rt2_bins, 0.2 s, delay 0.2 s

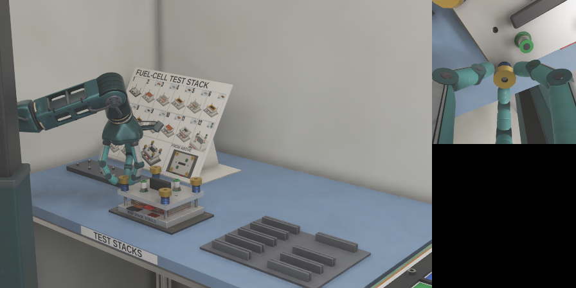R 171 -277 89, 0 -1 -100, -99 15 0, 31, tips 0 -24 152, 20 12 152, -21 12 152. Base. Camera -1459 -525 641, 96 1 -27, 1 -100 0

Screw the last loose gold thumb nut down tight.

0 128 128 128 128 128 107 241 128 135 124 119 123 122 137 123 122 128 128 128
